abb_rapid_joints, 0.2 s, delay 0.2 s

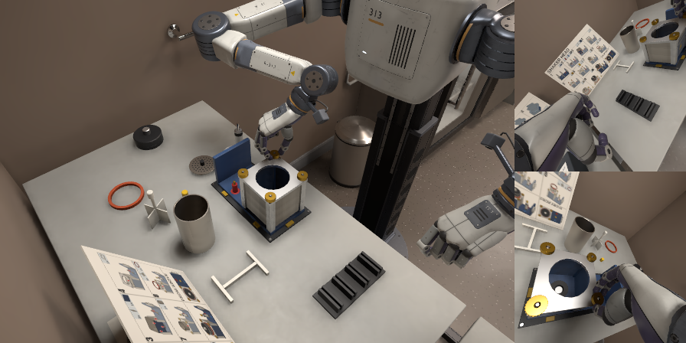R joints 79 27 -97 130 49 -115 134, 415 -95 1032, 1 0 -100, 81 -59 0, 17, tips 11 30 124, 24 61 125, 6 63 125, -10 43 56, -22 42 51. L joints 80 94 -83 125 87 -50 4, 433 355 1097, 0 0 -100, -88 48 0, 20, tips 17 -23 106, 17 -72 108, 6 -44 74, -10 -40 66, -22 -39 59. Torso joints 808. Base. Camera 907 404 1678, -46 -53 -71, -73 68 -3
T_ROB_R: MoveAbsJ [78.8,27.1,-96.6,129.6,49.0,-115.0,134.3], vmax, fine, tool0;
T_ROB_R: g_MoveTo 16.5;
T_ROB_R: Set_thumb [10.5,30.4,123.8];
T_ROB_R: Set_index [24.4,60.6,125.1];
T_ROB_R: Set_middle [6.1,63.3,124.9];
T_ROB_R: Set_ring [-10.4,42.5,55.9];
T_ROB_R: Set_little [-21.9,41.7,50.6];
T_ROB_L: MoveAbsJ [79.9,94.2,-83.4,125.4,86.6,-50.0,3.6], vmax, fine, tool0;
T_ROB_L: g_MoveTo 20.1;
T_ROB_L: Set_thumb [16.7,-22.7,106.0];
T_ROB_L: Set_index [16.6,-71.8,108.0];
T_ROB_L: Set_middle [6.3,-43.9,73.8];
T_ROB_L: Set_ring [-10.0,-40.4,66.0];
T_ROB_L: Set_little [-21.6,-39.3,59.3];
Set_torso [808.3];
Set_base [0.0,0.0,0.0];

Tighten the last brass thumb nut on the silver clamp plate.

T_ROB_R: MoveAbsJ [81.3,25.7,-98.6,128.3,53.2,-115.2,140.6], vmax, fine, tool0;
T_ROB_R: g_MoveTo 1.4;
T_ROB_R: Set_thumb [20.6,56.4,113.8];
T_ROB_R: Set_index [21.4,48.5,121.1];
T_ROB_R: Set_middle [5.6,50.3,118.9];
T_ROB_R: Set_ring [-10.4,43.5,55.9];
T_ROB_R: Set_little [-21.4,41.2,51.2];
T_ROB_L: MoveAbsJ [80.0,94.2,-83.3,125.5,86.5,-50.1,3.8], vmax, fine, tool0;
T_ROB_L: g_MoveTo 19.8;
T_ROB_L: Set_thumb [17.0,-22.8,106.5];
T_ROB_L: Set_index [16.5,-72.3,108.2];
T_ROB_L: Set_middle [6.4,-43.1,73.5];
T_ROB_L: Set_ring [-9.5,-40.1,66.0];
T_ROB_L: Set_little [-21.4,-39.4,59.3];
